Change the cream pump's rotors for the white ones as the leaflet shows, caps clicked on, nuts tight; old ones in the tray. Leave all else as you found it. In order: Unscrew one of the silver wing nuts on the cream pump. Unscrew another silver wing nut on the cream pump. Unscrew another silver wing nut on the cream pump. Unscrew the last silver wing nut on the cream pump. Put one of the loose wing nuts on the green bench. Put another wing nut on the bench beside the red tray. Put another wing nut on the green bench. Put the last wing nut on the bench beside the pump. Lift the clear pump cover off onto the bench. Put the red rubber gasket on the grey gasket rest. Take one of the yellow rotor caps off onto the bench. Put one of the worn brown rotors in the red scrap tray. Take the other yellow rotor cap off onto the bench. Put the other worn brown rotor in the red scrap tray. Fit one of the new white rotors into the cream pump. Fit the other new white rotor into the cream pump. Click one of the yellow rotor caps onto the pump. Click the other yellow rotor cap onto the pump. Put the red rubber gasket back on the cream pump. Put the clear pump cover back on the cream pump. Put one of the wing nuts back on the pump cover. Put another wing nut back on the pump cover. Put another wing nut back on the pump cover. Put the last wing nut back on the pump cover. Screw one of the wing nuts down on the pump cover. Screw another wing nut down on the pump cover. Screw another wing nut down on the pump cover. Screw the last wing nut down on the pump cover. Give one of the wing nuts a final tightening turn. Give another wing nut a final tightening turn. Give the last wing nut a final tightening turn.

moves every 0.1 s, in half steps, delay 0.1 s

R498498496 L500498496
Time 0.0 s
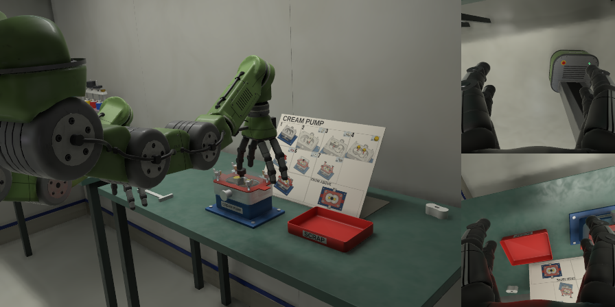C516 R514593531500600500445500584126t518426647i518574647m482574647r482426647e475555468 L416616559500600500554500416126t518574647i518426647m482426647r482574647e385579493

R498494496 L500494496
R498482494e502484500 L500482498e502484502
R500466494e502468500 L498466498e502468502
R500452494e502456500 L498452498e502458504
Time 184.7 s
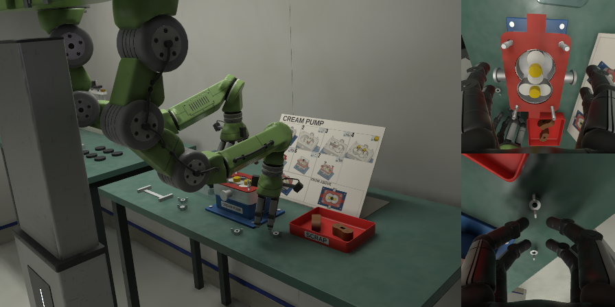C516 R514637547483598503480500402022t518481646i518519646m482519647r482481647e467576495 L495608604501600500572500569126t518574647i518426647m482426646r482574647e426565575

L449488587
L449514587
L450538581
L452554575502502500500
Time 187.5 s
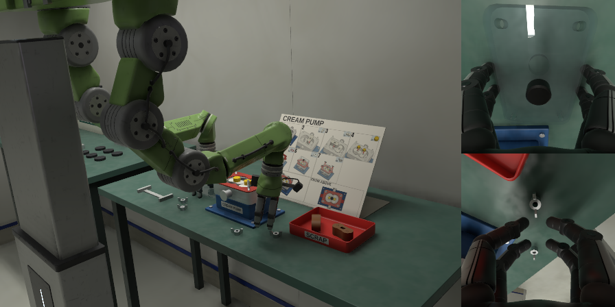C516 R514637547483599503480500402022t518481646i518519646m482519647r482481647e467576495 L472646646500600500576500565113t518565649i518435649m482435649r482564649e419574590

Lt500500499i500501500m500501500r500498500
Lt500488503i500518504m500518504r500482504
Lt500478504i500533504m500533504r500466504
L498496498t500481503i500531503m500531503r500470503
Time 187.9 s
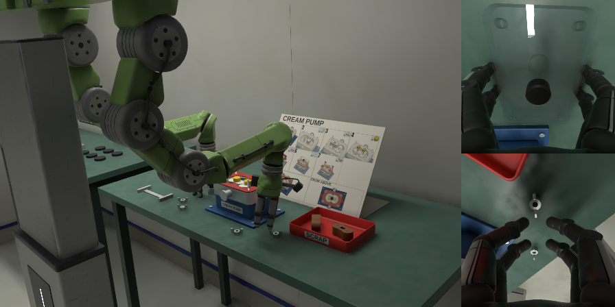C516 R514637547483599503480500402022t518481646i518519646m482519647r482481647e467576495 L472646646500600500576500565111t518564648i518437648m482437648r482564648e419574590

L498490498t500483503i500528503m500529503r500471503
L500480500i500526503m500527503r500472503
L500468500t500484503r500473503
L500466498t500484502m500526502
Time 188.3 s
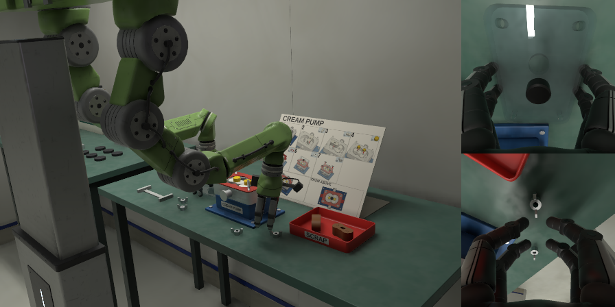C516 R514637548483599503480500402022t518481646i518519646m482519647r482481647e467576495 L472644646500600500576500565110t518564648i518437649m482437649r482563649e419574589

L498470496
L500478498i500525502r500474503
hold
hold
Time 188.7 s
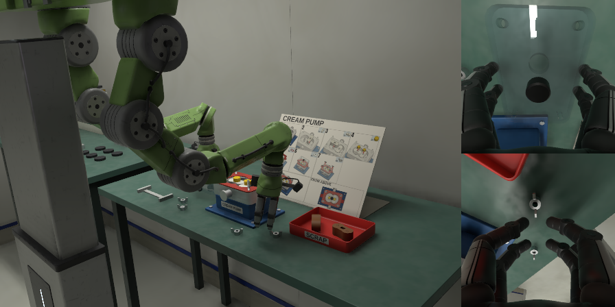C516 R514637547483599503480500402022t518481646i518519646m482519647r482481647e467576495 L472639646500600500576500565110t518564648i518438649m482438649r482564649e418573589

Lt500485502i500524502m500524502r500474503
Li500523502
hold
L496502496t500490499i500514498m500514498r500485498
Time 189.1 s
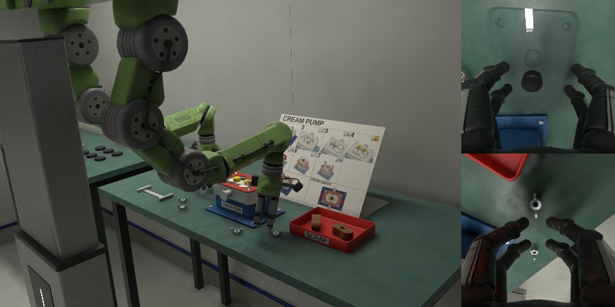C516 R514637547483599503480500402022t518481646i518519646m482519647r482481647e467576495 L472639646500600500576500565080t518551650i518456651m482456651r482544651e418573589

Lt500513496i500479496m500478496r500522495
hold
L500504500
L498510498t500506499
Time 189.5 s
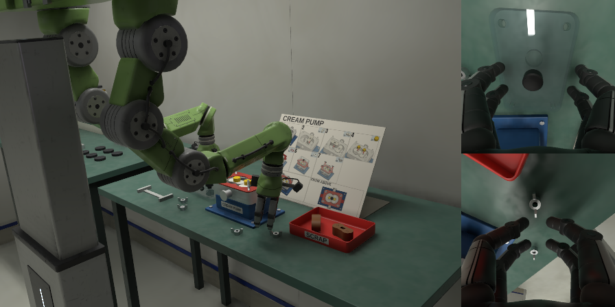C516 R514637547483599503480500402022t518481646i518519646m482519647r482481647e467576495 L472639646500600500576500565103t518561647i518442648m482442648r482558648e418573589

L498514498
L498514498
L498510498t500499500
L498508498t500499500i500499500
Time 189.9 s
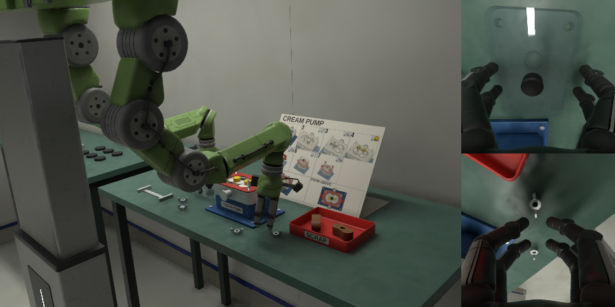C516 R514637547483599503480500402022t518481646i518519646m482519647r482481647e467576495 L472642646500600500576500565111t518564646i518437647m482437647r482563647e419573589

L498510498
L498510498
Lt500506500i500494500m500495500r500506500
Lt500508501i500488500m500489500r500511500
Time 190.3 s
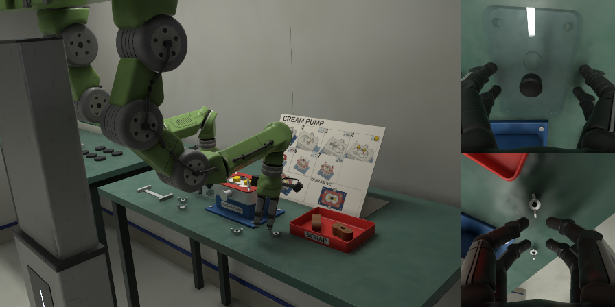C516 R514637547483599503480500402022t518481646i518519646m482519647r482481647e467576495 L472643646500600500576501565114t518565646i518435646m482435646r482565647e419573590

L496510496t500506501i500487499m500488500
Lt500505500i500489498m500490499
Lm500496499
Li500499500m500499500
